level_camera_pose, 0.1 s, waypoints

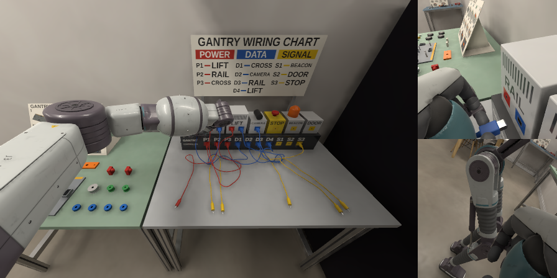R 471 592 -228, 0 100 -4, -100 0 2, 12, tips 24 36 133, 26 81 136, 8 54 93. L -67 468 650, -2 90 44, 100 1 2, 4, tips 27 -40 133, 27 -72 136, 9 -56 78. Base. Head 0 37. Camera 604, 0 60 80, 100 0 0
R618648193500600496400500502012t500500500i500500500m500500500 L483617413498590544600501502004t500500500i500500500m500500500 B500500500 E500500

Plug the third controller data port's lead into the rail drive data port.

R618648193500600496400500502011t500499500i500498499 L483617414495593536599508493001t501491496i501508496 E499500
